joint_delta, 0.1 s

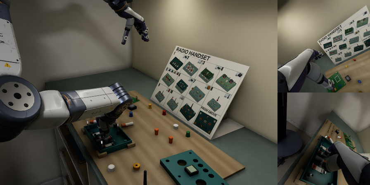R joints -13 51 -16 105 81 -61 -75, 327 -280 27, 0 0 -100, 12 99 0, 3, tips 16 34 124, 16 58 126, 6 45 63, -10 43 55, -22 42 51. L joints 96 1 -100 83 -120 78 -92, 581 -113 324, 0 0 -100, -100 0 0, 96, tips 15 12 123, 21 -106 124, 4 -106 125, -13 -107 122, -28 -104 102. Torso joints 891. Base. Camera 21 -934 509, 53 75 -39, 82 -58 0

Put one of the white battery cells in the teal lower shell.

R500501501501500499502505t500496500i500504500m500500500r500500500l500500500 L500500500499500500499500 B500500500
